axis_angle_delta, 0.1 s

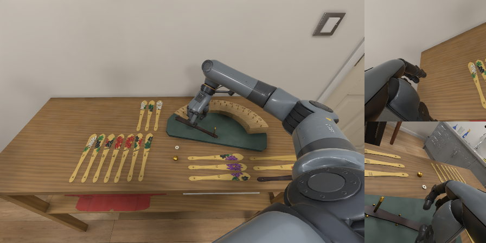R 546 -309 55, -1 2 -100, -28 96 3, 15, tips 17 25 108, 26 69 109, 6 44 75, -13 40 66. L 516 320 295, 0 0 -100, -100 0 0, 96, tips 17 13 122, 29 -106 123, 6 -107 125, -18 -107 121. Base. Head -25 46. Camera 123 -34 573, 63 -29 -72, -42 -91 0

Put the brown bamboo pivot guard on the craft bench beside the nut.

right position: 0.1 0.1 -0.7; rotation: -0.13 -0.98 -0.12 0.1; gripper: 1.5; thumb: 0.0 -0.1 0.0; index: 0.0 -0.4 0.0; middle: 0.0 0.0 0.1; ring: 0.0 0.0 -0.1
left position: 0.0 0.0 0.0
base: 0.0 0.0 0.0
